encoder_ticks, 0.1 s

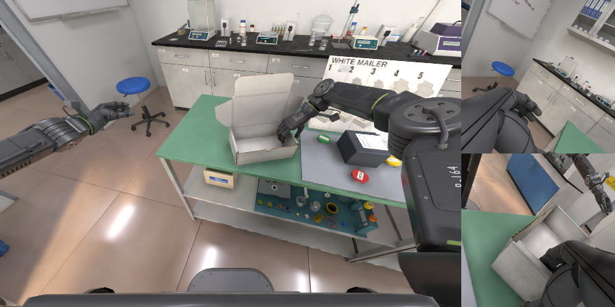R joints 100 32 -126 48 155 -80 -104, 591 -236 845, 0 0 -100, -27 96 1, 43, tips 13 12 105, 18 67 105, 3 67 105, -10 68 102, -23 69 92. L joints 86 81 -95 101 40 -9 129, 611 363 967, 59 -75 -29, -79 -62 2, 53, tips 13 -6 104, 18 -72 105, 3 -72 105, -10 -72 102, -22 -70 93. Torso joints 602. Base. Head 0 48. Camera 133 1 1270, 67 0 -75, 0 -100 0
3182,2408,617,2595,3814,1134,859,43,13,12,105,18,67,105,3,67,105,-10,68,102,-23,69,92,3030,2971,968,3198,2506,1951,3515,53,13,-6,104,18,-72,105,3,-72,105,-10,-72,102,-22,-70,93,602,0,0,2048,2047,2595

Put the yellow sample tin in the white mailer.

3232,2400,549,2612,3871,1131,852,43,13,11,105,18,68,105,3,68,105,-10,69,102,-23,70,92,3025,2971,971,3197,2500,1952,3520,53,13,-6,104,18,-72,105,3,-72,105,-10,-73,102,-22,-71,93,603,0,0,2048,2046,2595
